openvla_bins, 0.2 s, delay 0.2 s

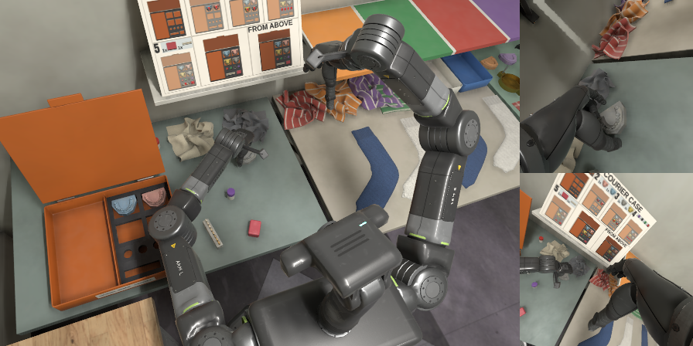R 133 -197 823, -7 51 85, -34 -82 47, 96, tips 15 -12 123, 21 106 124, 4 106 125, -13 107 122, -28 104 102. L -52 -69 1282, -7 50 87, -34 81 -49, 52, tips 15 -1 124, 15 -92 126, 6 -44 74, -10 -40 66, -21 -39 59. Base. Camera 1901, 7 -51 -86

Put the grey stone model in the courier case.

128 128 128 128 128 128 255 128 128 128 128 128 128 128 128 128 128 128 128 128 128 128 128 129 129 128 128 128 128 128 125 128 128 130 128 128 128 128 128 128 128 128 128 128 128 128 128
